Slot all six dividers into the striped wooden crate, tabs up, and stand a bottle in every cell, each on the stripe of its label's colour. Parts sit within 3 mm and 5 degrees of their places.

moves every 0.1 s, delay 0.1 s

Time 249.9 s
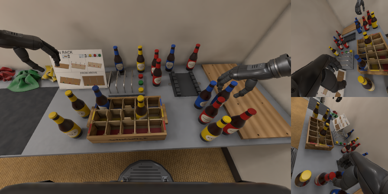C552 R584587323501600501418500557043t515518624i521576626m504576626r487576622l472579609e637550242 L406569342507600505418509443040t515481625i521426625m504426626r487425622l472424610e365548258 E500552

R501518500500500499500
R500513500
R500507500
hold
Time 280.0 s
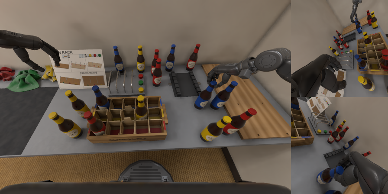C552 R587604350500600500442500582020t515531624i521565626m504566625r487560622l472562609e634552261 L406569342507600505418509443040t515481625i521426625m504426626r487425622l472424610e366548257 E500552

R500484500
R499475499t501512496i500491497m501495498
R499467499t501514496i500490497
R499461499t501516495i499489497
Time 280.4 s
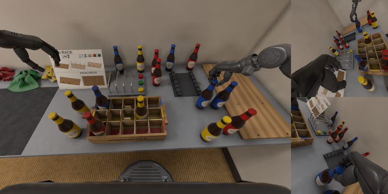C553 R586599350500600500442500582020t515531624i521565626m504566626r487560622l472562609e633551260 L406569342507600505418509443040t515481625i521426625m504426626r487425622l472424610e365548257 E500552

R500458499i499490497
R500458499m500495498
R498460498
R494461498
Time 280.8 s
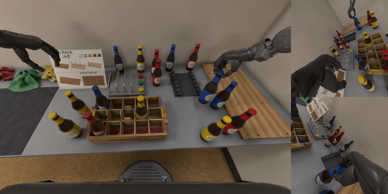C552 R587585349500600500442500582019t515531624i521565626m504565625r487560622l472562609e633548261 L406569342507600505418509443040t515481625i521426625m504426626r487425622l472424610e365548257 E500552

R484464498500498499500
R474468498500495499500e492486516
R463477497500493500500
R457486496500491500500
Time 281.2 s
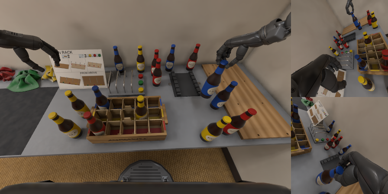C552 R581571349501600500440500580019t515531624i521565626m504565625r487560622l472562609e631545265 L406569342507600505418509443040t515481625i521426625m504426626r487425622l472424610e365548257 E500552

R453493496500491500500
R451496497500491500500
R452497497500491501500
R452497496500491501500e485493523
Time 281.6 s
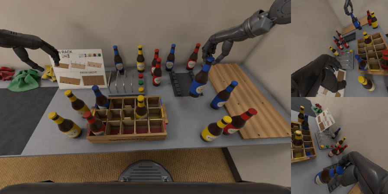C553 R563568348501600500431501572019t515531624i521565626m504565625r487560622l472562609e627542274 L406569342507600505418509443040t515481625i521426625m504426626r487425622l472424610e366548257 E500552

R453497495500491500500
R453497495500491500500
R453497496500491500500
R453497496500491501500
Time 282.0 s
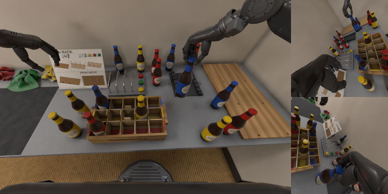C553 R545568347501600500422501563019t515531624i521565626m504565625r487560622l472562609e620539284 L406569342507600505418509443040t515481625i521426625m504426626r487425622l472424610e366548257 E500552

R454497495501491501500e476493524
R456498494501490500500
R459497493501489500500
R462497493501488501500
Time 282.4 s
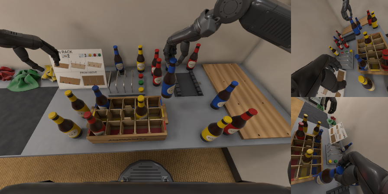C553 R526568345501600501415501553019t515531624i521565626m504565625r487560622l472562609e611537293 L406569342507600505418509443040t515481625i521426625m504426626r487425622l472424610e366548257 E500552

R464498494502487502500
R466498494502487502500e478500516
R466498494502487501500
R466497493502487501500
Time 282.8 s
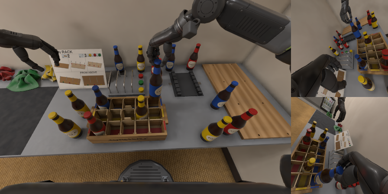C553 R511568344500600502407499537019t515531624i521565626m504565625r487560622l472562609e602538301 L406569342507600505418509443040t515481625i521426625m504426626r487425622l472424610e366548257 E500552

R468499493502487501500
R472500493502488501500
R481503495502493501500
R490506497501497501500e492502504
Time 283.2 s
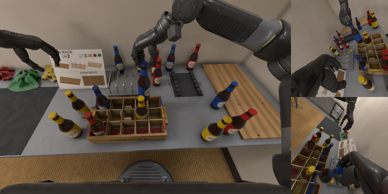C553 R498569342498600505402497520019t515531624i521565626m504565625r487560622l472562609e593539307 L406570342507600505418509443040t515481625i521426625m504426626r487425622l472424610e366548257 E500552

R498507498
R501504499
R501501499
hold
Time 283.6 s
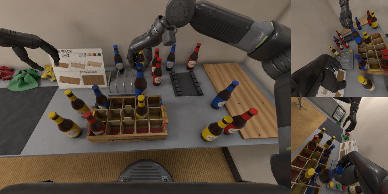C553 R495571341497600505402496518019t515531624i521565626m504565625r487560622l472562609e591539307 L406568341507600505418509443040t515481625i521426625m504426626r487425622l472424610e366548257 E500552

hold
hold
hold
hold
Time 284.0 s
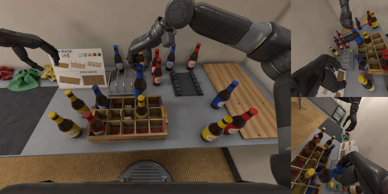C553 R495572341497600505402496518019t515531624i521565626m504565625r487560622l472562609e591539307 L406569341507600505418509443040t515481625i521426625m504426626r487425622l472424610e366548257 E500552

hold
R503497498
hold
Rt501515495m501494497
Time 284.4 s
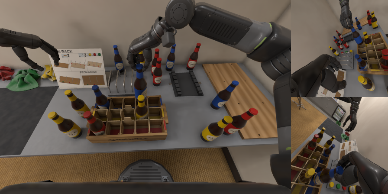C553 R495572341497600505402496518019t515531624i521565626m504565625r487560622l472562609e591539307 L406569341507600505418509443040t515481625i521426625m504426626r487425622l472424610e366548257 E500552

hold
hold
hold
hold
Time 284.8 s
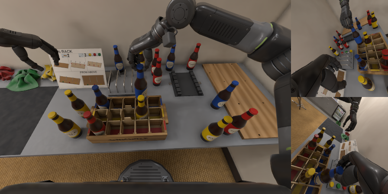C553 R496572341497600505402496518019t515531624i521565625m505565625r487560622l472562609e591539307 L406569341507600505418509443040t515481625i521426625m504426626r487425622l472424610e366548257 E500552

hold
hold
hold
R501498498
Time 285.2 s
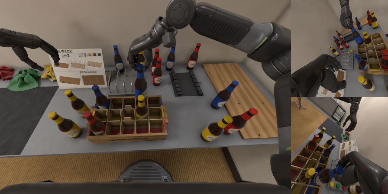C553 R496572341497600505402496518019t515531624i521565625m505565625r487560622l472562609e591539307 L406569341507600505418509443040t515481625i521426625m504426626r487425622l472424610e366548257 E500552

R501500498
R501502499
R501503499
R501504499
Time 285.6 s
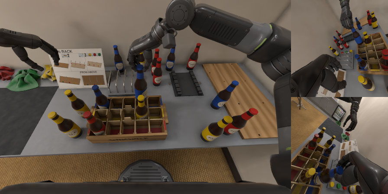C553 R495573341497600505402497518019t515531624i521565625m505565625r487560622l472562609e592540307 L406569341507600505418509443040t515481625i521426625m504426626r487425622l472424610e366548257 E500552

R501505498
R501505498
R501504499
R502504499
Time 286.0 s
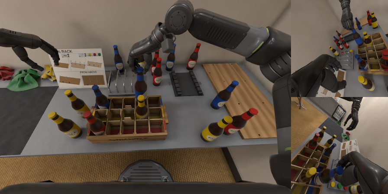C553 R495576341497600505402496518019t515531624i521565625m505565625r487560622l472562609e592541307 L406569341507600505418509443040t515481625i521426625m504426626r487425622l472424610e366548257 E500552

R502504499
R501505499
R501504499
R501504498
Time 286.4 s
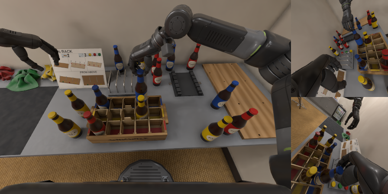C553 R496578341497600505402497518019t515531624i521565625m505565625r487560622l472562609e592543307 L406569341507600505418509443040t515481625i521426625m504426626r487425622l472424610e366548257 E500552

R501504498
R501503498
R501501499
R501499499
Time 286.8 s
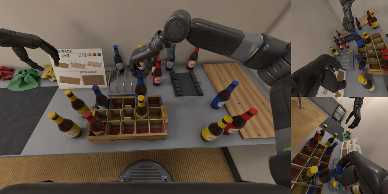C553 R495581341497600505402496518019t515531624i521565625m505565625r487560622l472562609e592544307 L406569341507600505418509443040t515481625i521426625m504426626r487425622l472424610e366548257 E500552

hold
hold
hold
hold
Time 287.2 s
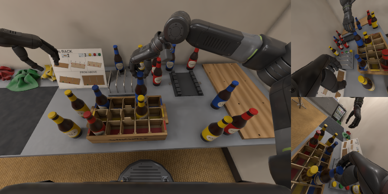C553 R495582341497600505402496518019t515531624i521565625m505565625r487560622l472562609e592545307 L406569341507600505418509443040t515481625i521426625m504426626r487425622l472424610e366548257 E500552

hold
hold
hold
hold
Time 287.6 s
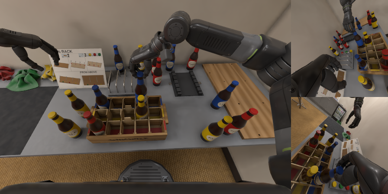C553 R495581341497600505402496518019t515531624i521565625m505565625r487560622l472562609e592545307 L406569341507600505418509443040t515481625i521426625m504426626r487425622l472424610e366548257 E500552

R501498499
R501500499
R501502499e500499500
R501502499
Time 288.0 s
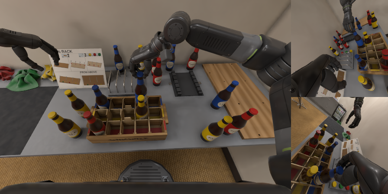C553 R495582341497600505402496518019t515531624i521565625m505565625r487560622l472562609e592545307 L406569341507600505418509443040t515481625i521426625m504426626r487425622l472424610e366548257 E500552

R501502499
R501502499
R501503498
R502502499
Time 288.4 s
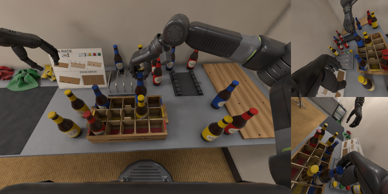C553 R495584341497600505402497518019t515531624i521565625m505565625r487560622l472562609e592545307 L406568341507600505418509443040t515481625i521426625m504426626r487425622l472424610e366548257 E500552

R502501499
R501500499
R501499499
hold
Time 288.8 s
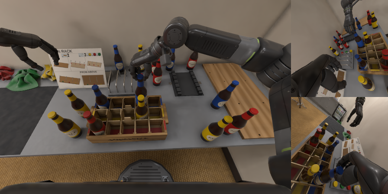C553 R495585341497600505402496518019t515531624i521565625m505565625r487560622l472562609e593546307 L406568341507600505418509443040t515481625i521426625m504426626r487425622l472424610e366548257 E500552

hold
Rt501514496i499489497
hold
hold
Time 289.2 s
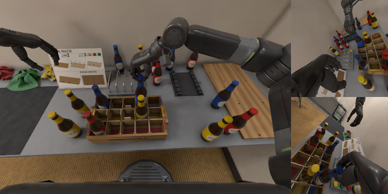C553 R495585341497600505402496518019t515531624i521565625m505565625r487560622l472562609e593546307 L406568341507600505418509443040t515481625i521426625m504426626r487425622l472424610e366548257 E500552

hold
hold
hold
hold
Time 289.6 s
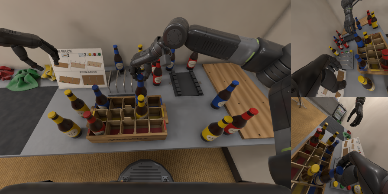C553 R495585341497600505402496518019t515531624i521564626m505565625r487560622l472562609e593546307 L406568341507600505418509443040t515481625i521426625m504426626r487425622l472424610e366548257 E500552

R501501498
R501504498
R501509498
R501512499
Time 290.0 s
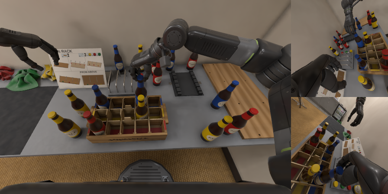C553 R495587341497600505402497518019t515531624i521564626m505565625r487560622l472562609e593547307 L406568341507600505418509443040t515481625i521426625m504426626r487425622l472424610e366548257 E500552

R501514499
R501514499
R501513498
R501513498e500504500
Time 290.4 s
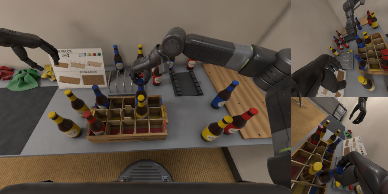C553 R495593341497600505402497518019t515531624i521564626m505565625r487560622l472562609e593550307 L406568341507600505418509443040t515481625i521426625m504426626r487425622l472424610e366548257 E500552

R501510498
R502507499
hold
R501499499
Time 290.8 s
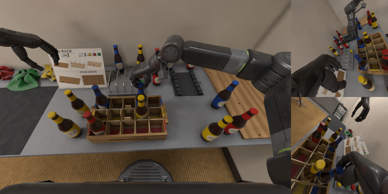C553 R495598341497600505402497518019t515531624i521564626m505565625r487560622l472562609e593552307 L406568341507600505418509443040t515481625i521426625m504426626r487425622l472424610e366548257 E500552

hold
hold
hold
hold
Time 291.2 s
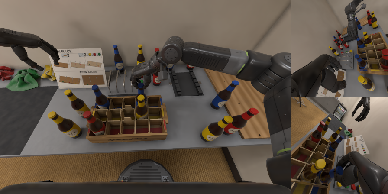C553 R495599341497600505402496518019t515531624i521564626m505565625r487560622l472562609e593552307 L406568341507600505418509443040t515481625i521426625m504426626r487425622l472424610e366548257 E500552

hold
hold
hold
hold
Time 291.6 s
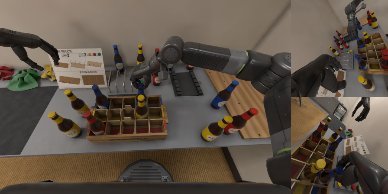C553 R495599341497600505402496518019t515531624i521564626m505565625r487560622l472562609e593552307 L406568341507600505418509443040t515481625i521426625m504426626r487425622l472424610e366548257 E500552

hold
hold
R500498499
R500499499
